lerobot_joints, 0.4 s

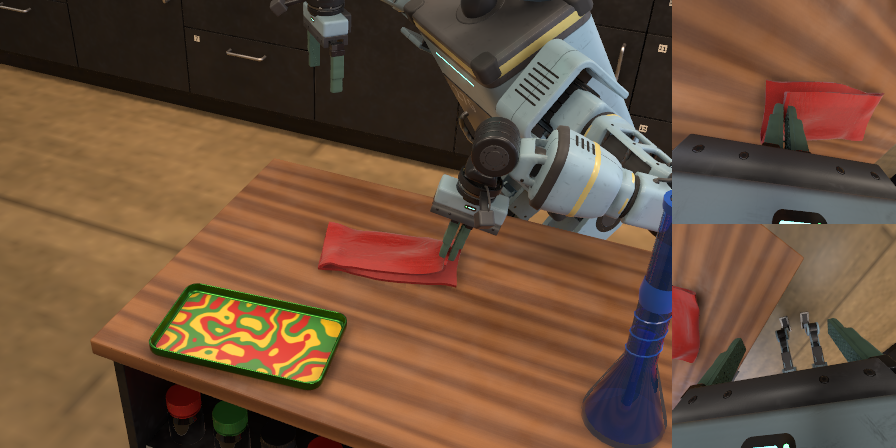R joints 151 7 -87 80 -61 101 -104, 459 20 205, 0 0 -100, 0 -100 0, 110. L joints -19 85 68 126 -82 91 89, 389 421 55, 21 -13 -97, 80 -55 25, 4. Torso joints 343. Camera 965 1403 891, -29 -76 -57, -94 35 1
{"right_j1.pos": 151.4, "right_j2.pos": 7.4, "right_j3.pos": -87.4, "right_j4.pos": 80.4, "right_j5.pos": -61.4, "right_j6.pos": 100.6, "right_j7.pos": -103.5, "right_grip.pos": 100, "left_j1.pos": -19.0, "left_j2.pos": 85.4, "left_j3.pos": 68.3, "left_j4.pos": 126.2, "left_j5.pos": -82.0, "left_j6.pos": 91.5, "left_j7.pos": 89.1, "left_grip.pos": 4, "t1.pos": 343.3}

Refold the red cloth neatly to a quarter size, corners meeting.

{"right_j1.pos": 151.4, "right_j2.pos": 7.4, "right_j3.pos": -87.4, "right_j4.pos": 80.4, "right_j5.pos": -61.4, "right_j6.pos": 100.6, "right_j7.pos": -103.6, "right_grip.pos": 100, "left_j1.pos": -19.5, "left_j2.pos": 81.1, "left_j3.pos": 67.0, "left_j4.pos": 127.1, "left_j5.pos": -83.8, "left_j6.pos": 88.3, "left_j7.pos": 85.5, "left_grip.pos": 5, "t1.pos": 343.3}
